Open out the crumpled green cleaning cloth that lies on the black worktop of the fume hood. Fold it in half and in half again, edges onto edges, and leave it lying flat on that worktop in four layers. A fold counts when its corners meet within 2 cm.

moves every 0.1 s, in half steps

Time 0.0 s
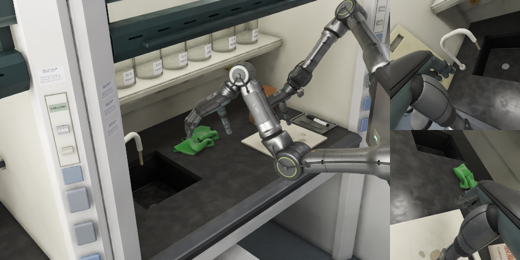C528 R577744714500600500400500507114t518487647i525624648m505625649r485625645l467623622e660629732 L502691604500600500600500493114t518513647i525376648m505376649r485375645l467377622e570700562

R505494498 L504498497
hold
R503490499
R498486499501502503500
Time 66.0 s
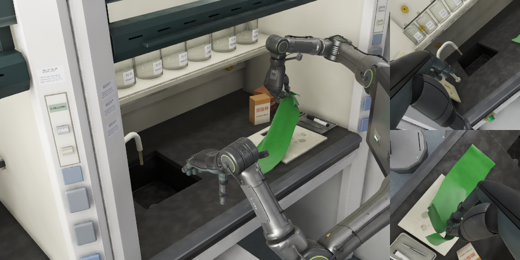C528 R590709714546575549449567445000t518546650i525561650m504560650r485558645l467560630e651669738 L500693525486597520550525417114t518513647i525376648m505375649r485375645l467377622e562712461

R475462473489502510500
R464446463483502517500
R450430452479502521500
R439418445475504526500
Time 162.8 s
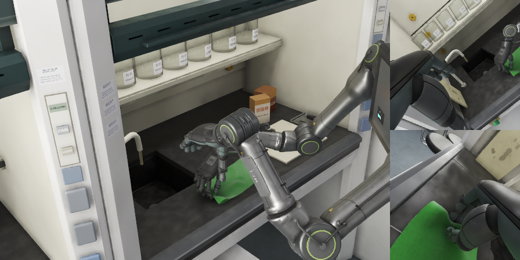C528 R503774625499600499431499428015t519542646i525573648m505576648r485574645l467576630e603731651 L500672524486597521550525417114t518513647i525376648m505375649r485375645l467377622e562691461

Rt500504499r500497500
Rt500504499i500497499m500497500l501497500
Rt500504499i500497499r500497500l501497500
hold
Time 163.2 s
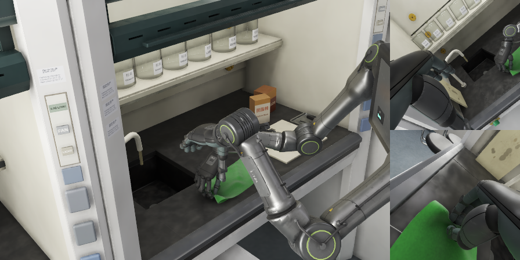C528 R503774625499600499431499428009t519545646i525570648m505573648r485571645l468573630e603731651 L500672524486597521550525417114t518513647i525376648m505375649r485375645l467377622e562691461

R503496499i500498500m500499500
Ri500498500m500499500r500499500l500499500
R503494499t500502500m500498500r500499500
R502494501i500498500r500498500l500499500
R504492502t500502500l500499500
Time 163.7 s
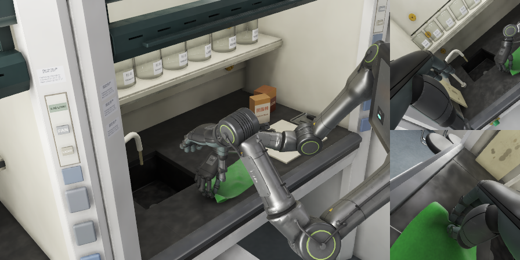C528 R503774625499600499431499428005t519547646i525569648m505571648r485569645l468571630e603732651 L500672524486597521550525417114t518513647i525376648m505375649r485375645l467377622e562691461

Rt500502500i500498500m500498500r500498500l500498500
R502494501t500502500i500498500r500498500
R502494501t500503499i500497499l500498500
R502490501m500498499r500498500l500498500
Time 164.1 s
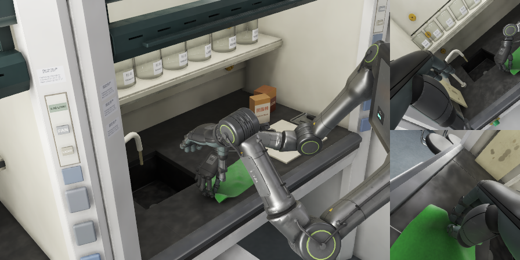C528 R504773625499600499431499428003t519548646i525567648m505570649r485567645l467569630e603731651 L500672525486597521550525417114t518513647i525376648m505375649r485375645l467377622e562691461

R502484501i500497499
R504480502t500503499
R505478503
R508474506
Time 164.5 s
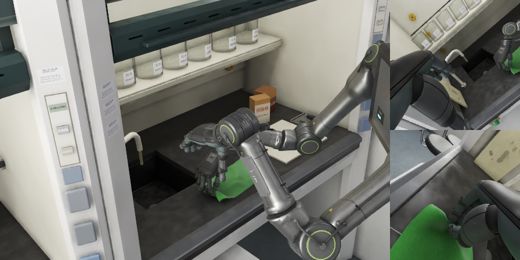C528 R504771625499600499431499428002t518548645i525567648m505570648r485566645l467568630e602731651 L500672525486597521550525417114t518513647i525376648m505375649r485375645l467377622e562691461

R511468510499500502500
R515462516496498505500
R518460522493498506500
R518464522493498506500
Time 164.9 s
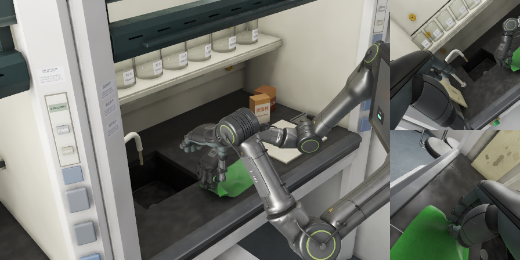C528 R505766627497600497431496428002t518548645i525566648m505570648r485566645l467568630e604731655 L500672524486597521550525417114t518513647i525376648m505375649r485375645l467377622e562691461

R517472517494498504500
R513482510496498503500
hold
hold
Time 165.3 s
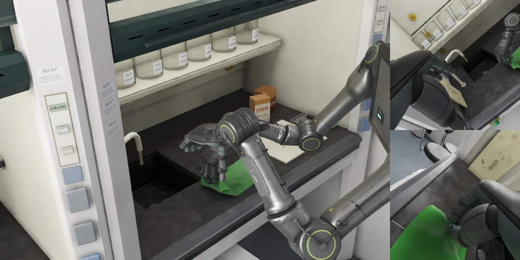C528 R507762629495600495432493427002t518548645i525566648m505569648r485566645l467568630e606732658 L500672525486597521550525417114t518513647i525376648m505375649r485375645l467377622e562691461

R502498501
hold
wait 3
R506492505
R512484512497502501500
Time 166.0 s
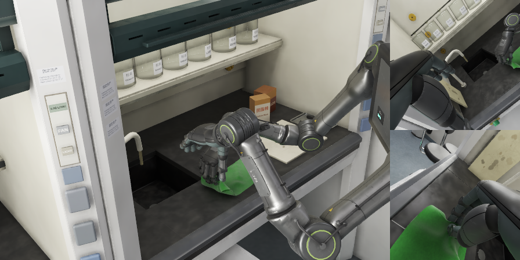C528 R507762630495600495432493427002t518549645i525566648m505569648r485566645l467568630e606732658 L500672525486597521550525417114t518513647i525376648m505375649r485375645l467377622e562691461

R522472524496502505500
R532462535493502506500
R543456544492502507500
R552456555492502507500
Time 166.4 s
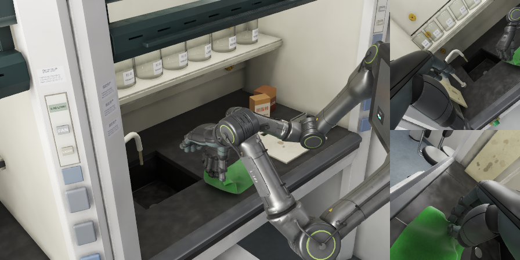C528 R511757634492599492432489428002t518549645i525567648m505569648r485566645l467568630e610732665 L500672525486597521550525417114t518513647i525376648m505375649r485375645l467377622e562691461

R560462561492502507500
R564472567492500507500
R565484568492500507500
R564496570493500506500
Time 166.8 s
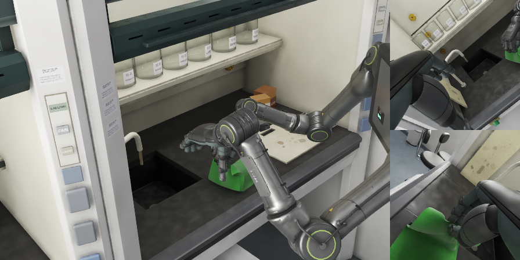C528 R520752644488599488432483429002t518549645i525567648m505569648r485566645l467568630e621731678 L500672525486597521550525417114t518513647i525376648m505375649r485375645l467377622e562691461

R565506568493500506500
R564516567494500504500
R562526562494500504500
R557532558494500504500
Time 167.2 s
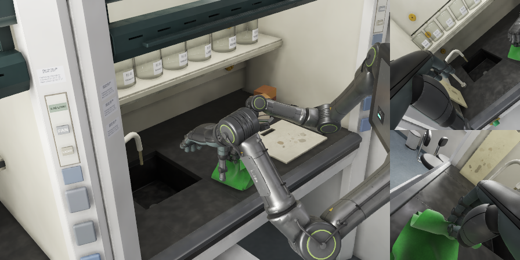C528 R529753654485598485432479430002t518549645i525567648m505569648r485566645l467568630e634729690 L500672525486597521550525417114t518513647i525376648m505375649r485375645l467377622e562691461

R551534552496500505500
R546536548496500505500
R539534540
R533532533
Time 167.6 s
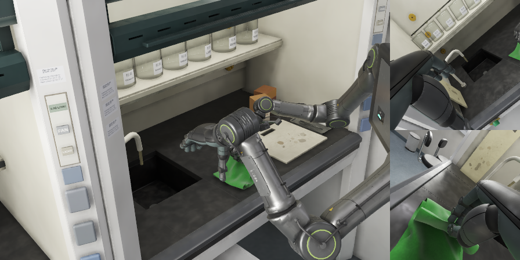C528 R538760663483597482433475430001t518549645i525566648m505569648r485566645l467568630e645727696 L500672525486597521550525417114t518513647i525376648m505375649r485375645l467377622e562691461

R526524525499500502500
R518516517
hold
hold
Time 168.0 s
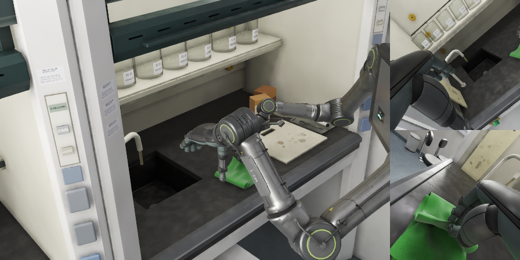C528 R541763667482597481433474430001t518549645i525566648m505569648r485566645l467568630e649727698 L500672525486597521550525417114t518513647i525376648m505375649r485375645l467377622e562691461

R503500499
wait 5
R502496496
hold
hold
hold
R506500501497502501500
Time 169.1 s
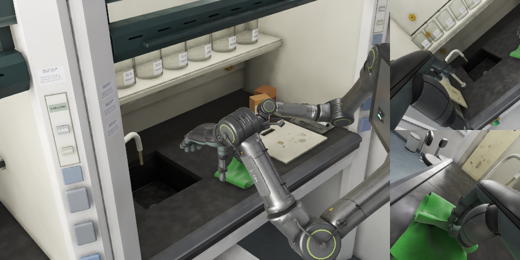C528 R541763667482597481433474430001t518549645i525566648m505569648r485566645l467568630e649727698 L500672525486597521550525417114t518513647i525376648m505375649r485375645l467377622e562691461

R509504504
R516510512496506505500
R523514517495508506500
R527520522495510506500
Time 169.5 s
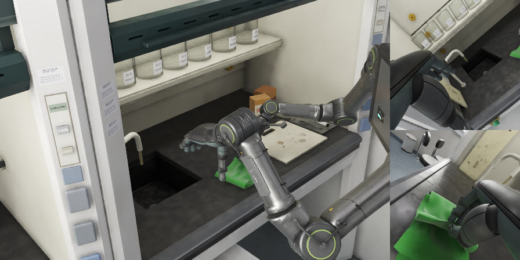C528 R543765669479596479431471433001t518549645i525566648m505569648r485566645l467568630e653727698 L500672525486597521550525417114t518513647i525376648m505375649r485375645l467377622e562691461

R531520523494510508500
R528520524494510508500
R528518524494512508500
R526516521495512506500
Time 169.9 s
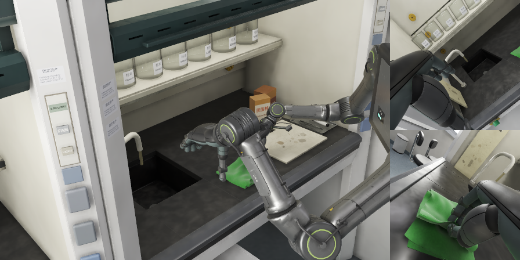C528 R547768672475594478429466438001t518549645i525566648m505569648r485566645l467568630e660726700 L500672525486597521550525417114t518513647i525376648m505375649r485375645l467377622e562691461

R522514519495510506500
R517512515496508505500
R513508510
R509504504499504502500
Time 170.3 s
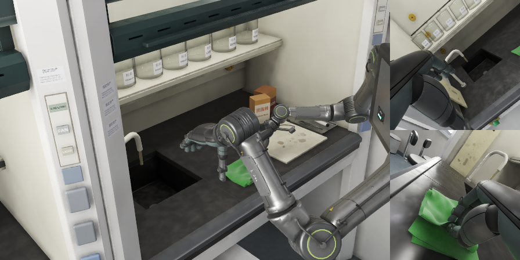C528 R550771675471593477427463443001t518549645i525566648m505569648r485566645l467568630e665725700 L500672525486597521550525417114t518513647i525376648m505375649r485375645l467377622e562691461

R506500501
hold
hold
R501488498501498498500
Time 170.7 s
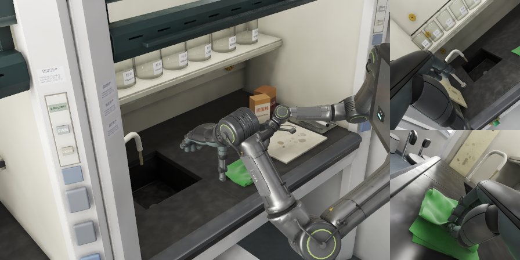C528 R550771675470593477427462443001t518549645i525566648m505569648r485566645l467568630e667725700 L500672525486597521550525417114t518513647i525376648m505375649r485375645l467377622e562691461

R498478499504498497500
R495460497505496494500
R491446496506494492500
R489434495509492491500
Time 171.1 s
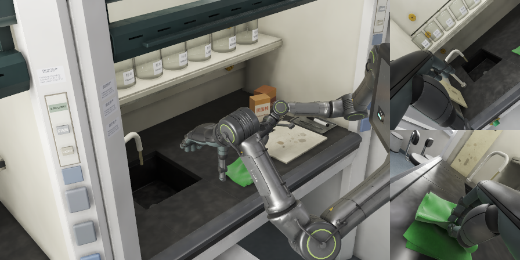C528 R549765675474594478427466440001t518549645i525566648m505569648r485566645l467568630e664723703 L500672525486597520550525417114t518513647i525376648m505375649r485375645l467377622e562691461

R487428494510492489500
R487428494510492489500
R487430494510494489500
R489434495509494491500
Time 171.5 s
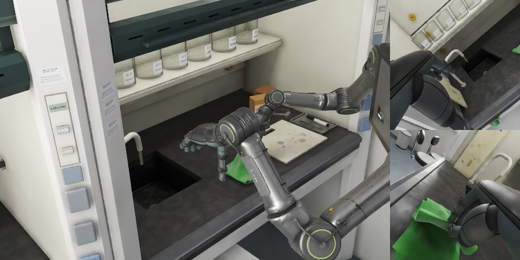C528 R547754675481597483428474436001t518549645i525566648m505569648r485566645l467568630e658718708 L500672525486597520550525417114t518513647i525376648m505375649r485375645l467377622e562691461

R490438493506496492500
R492450494505496494500
R494462495
hold
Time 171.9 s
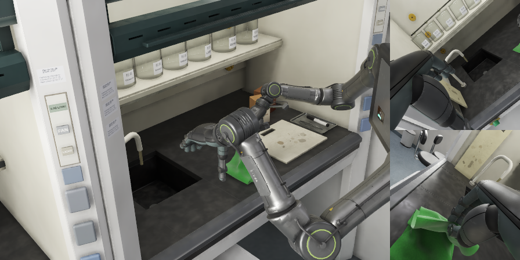C528 R545746674484598485428478434001t518549645i525566648m505569648r485566645l467568630e653715711 L500672525486597520550525417114t518513647i525376648m505375649r485375645l467377622e562691461

R501488498
hold
hold
hold
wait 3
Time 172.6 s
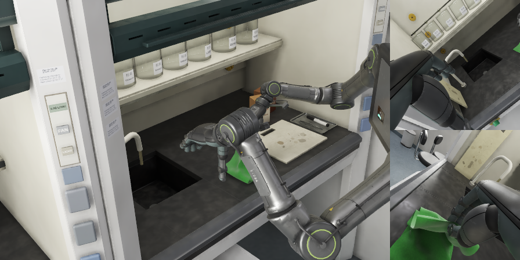C528 R545746674484598485428478434001t518549645i525566648m505569648r485566645l467568630e652714711 L500672525486597520550525417114t518513647i525376648m505375649r485375645l467377622e562691461

hold
hold
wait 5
R495490491503500499500
R487482485504500497500
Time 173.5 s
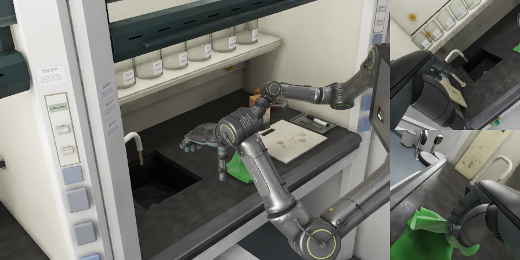C528 R545746674484598485428479434001t518549645i525566648m505569648r485566645l467568630e652714711 L500672525486597520550525417114t518513647i525376648m505375649r485375645l467377622e562691461

R473466472504500495500
R462456463505500494500
R454448452508500493500
R448446447509500491500
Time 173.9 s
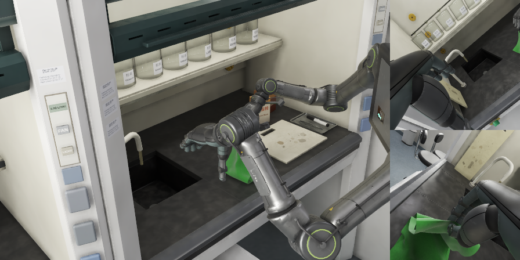C528 R540740669488598488428483433001t518549645i525566648m505569648r485566645l467568630e643716708 L500672525486597520550525417114t518513647i525376648m505375649r485375645l467377622e562691461

R445448443509500491500
R443454442508500493500
R443468442507500494500
R445482443
